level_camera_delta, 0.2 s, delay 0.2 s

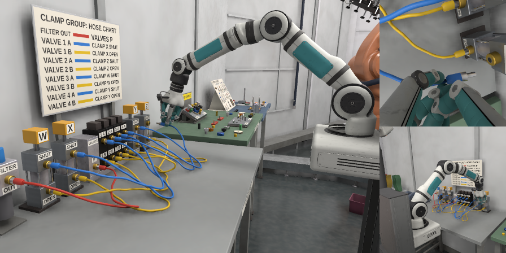R -98 260 1247, -27 96 4, 0 -5 100, 16, tips 0 -10 147, -20 6 93, 17 23 146, -6 8 147, 13 4 124. Base. Camera 393, 0 22 98, 100 -1 0

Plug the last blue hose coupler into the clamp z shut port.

R487499501498490497485t500504498i500500500m500500500r502497498l500501499 B500500500
